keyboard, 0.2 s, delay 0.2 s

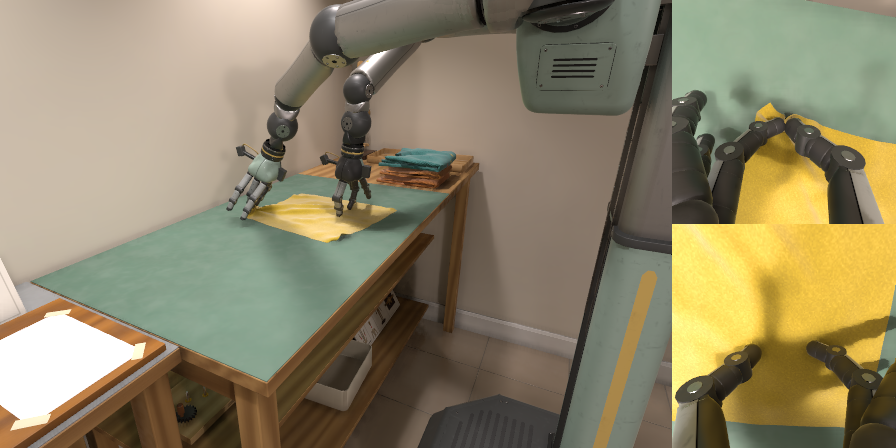R 20 369 1072, -12 99 7, 49 0 87, 42, tips 0 -31 145, 23 103 129, 0 29 146, -23 102 129. L -228 348 1070, -41 90 18, 40 0 92, 0, tips 0 10 145, 23 -77 145, 0 -6 148, -23 -77 145. Base. Camera 1207, 0 36 93, 100 1 0

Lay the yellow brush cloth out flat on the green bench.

L> a6 f2 w1 j1
